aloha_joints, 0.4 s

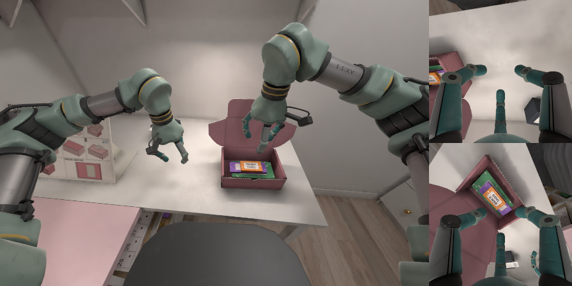R joints 102 30 -75 106 -128 134 97, 461 -122 224, 6 0 -100, -35 94 -2, 59, tips 0 -36 147, 33 19 147, -33 19 147. L joints 93 39 -78 112 -124 120 144, 456 154 145, 2 -8 -100, -36 93 -8, 57, tips 0 37 146, 31 -18 146, -31 -18 146. Torso joints 256. Base. Camera 110 4 519, 74 3 -67, 5 -100 0
[1.619, 0.683, -1.362, 1.953, -2.161, 2.094, 2.511, 0.40, 0.000, 0.037, 0.146, 0.031, -0.018, 0.146, -0.031, -0.018, 0.146, 1.773, 0.528, -1.314, 1.842, -2.234, 2.346, 1.696, 0.41, 0.000, -0.036, 0.147, 0.033, 0.019, 0.147, -0.033, 0.019, 0.147, 0.256, 0.000, 0.000, 0.000]

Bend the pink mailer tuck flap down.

[1.643, 0.629, -1.366, 1.654, -2.026, 1.959, 1.912, 0.45, 0.000, 0.040, 0.147, 0.034, -0.019, 0.147, -0.034, -0.020, 0.147, 2.019, 0.489, -1.450, 1.496, -2.180, 2.349, 1.250, 0.29, 0.000, -0.026, 0.147, 0.025, 0.014, 0.147, -0.025, 0.014, 0.147, 0.256, 0.000, 0.000, 0.001]
